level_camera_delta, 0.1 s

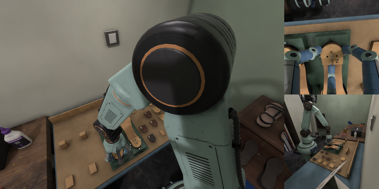R -120 608 236, 0 100 -1, -100 0 5, 47, tips 0 -32 146, 29 16 146, -25 14 146. Base. Camera 676, 0 68 73, 100 0 0

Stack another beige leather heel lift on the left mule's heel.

R500500500500500500498t500499500i501501500m499501500 B500500500
